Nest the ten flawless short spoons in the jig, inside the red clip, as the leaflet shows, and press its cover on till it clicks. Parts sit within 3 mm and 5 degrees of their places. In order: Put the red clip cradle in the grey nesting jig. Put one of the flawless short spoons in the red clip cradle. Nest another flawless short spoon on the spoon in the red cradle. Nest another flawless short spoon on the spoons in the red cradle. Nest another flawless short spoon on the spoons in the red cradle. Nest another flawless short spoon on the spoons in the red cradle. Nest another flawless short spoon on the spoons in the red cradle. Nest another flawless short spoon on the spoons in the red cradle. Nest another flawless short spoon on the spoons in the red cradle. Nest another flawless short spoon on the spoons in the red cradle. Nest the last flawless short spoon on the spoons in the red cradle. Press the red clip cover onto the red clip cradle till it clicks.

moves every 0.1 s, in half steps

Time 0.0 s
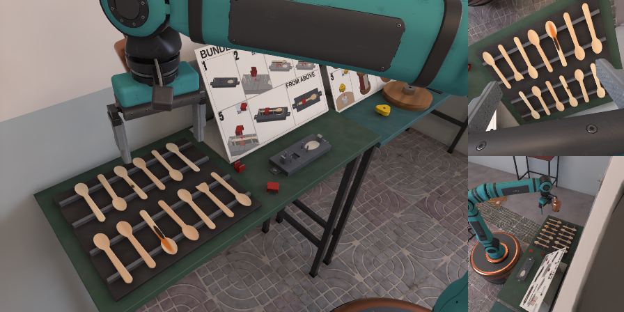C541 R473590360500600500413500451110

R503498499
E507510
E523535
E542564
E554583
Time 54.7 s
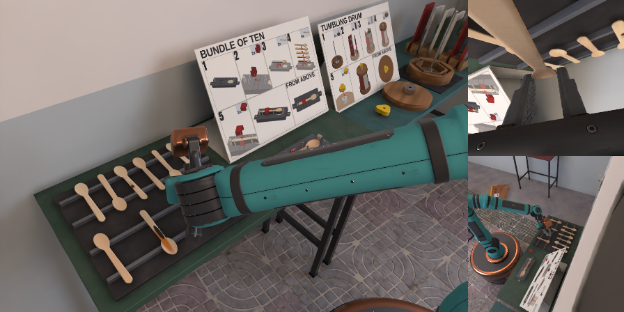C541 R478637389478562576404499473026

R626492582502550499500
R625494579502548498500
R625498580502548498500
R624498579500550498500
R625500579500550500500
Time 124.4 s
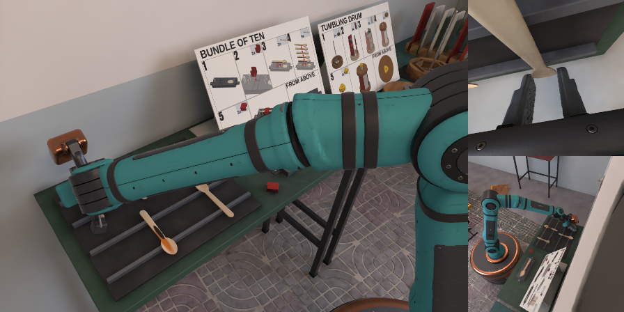C541 R413647394449562560424500435026

R530450505500508500500
R555458510500516500500
R591470518500524500500
R620476526500532500500
R639482530500538500500
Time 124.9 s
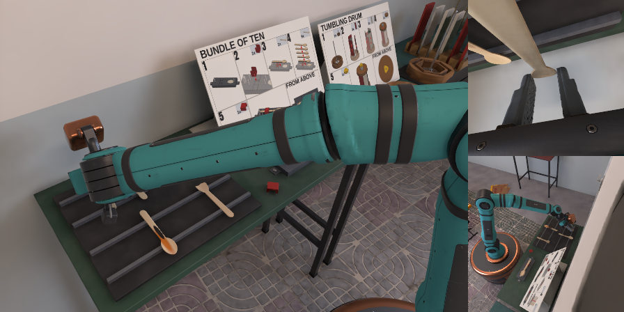C541 R423640396455562565418500443026

R647484532500542500500
R648486536500542500500
R649488538500544500500
R649488538501544498500
R648490539501544498500
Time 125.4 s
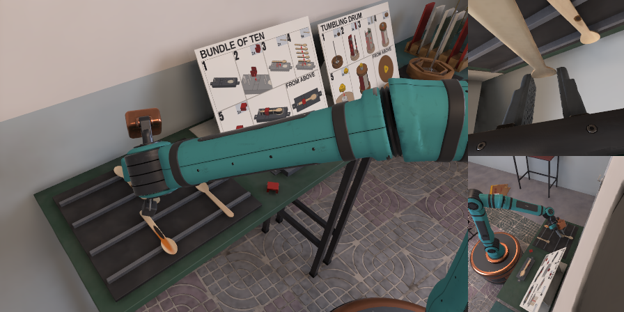C541 R456637404478562576404499472026

R648492541501544498500
R648494544500544498500
R649494545500546498500
R648496545500546498500
R646498547500546500500
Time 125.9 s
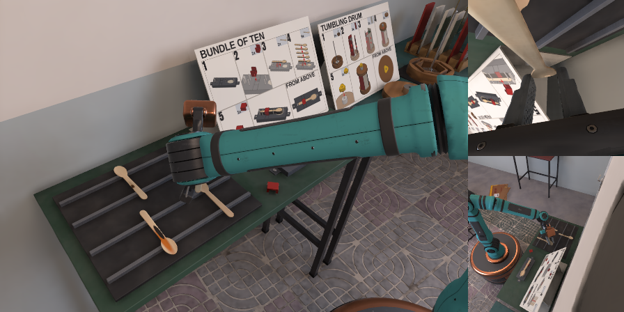C541 R484636412500562579400500500026

R646500548500544500500
R645500551500546500500
R644502552500546498500
R643504552502546498500
R641506554501546498500
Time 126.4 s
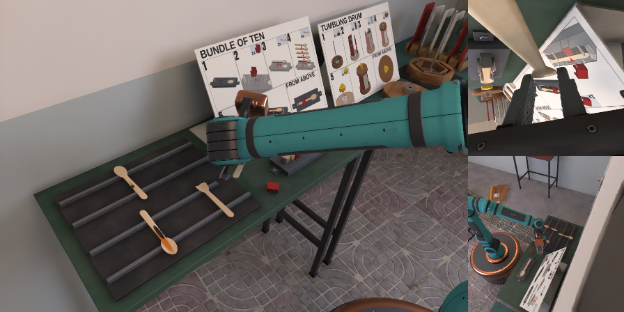C541 R517637424527562574406500534026

R640508555501546497500
R639510557500546500500
R637510559500546500500
R632512560500544500500
R622512556500540497500
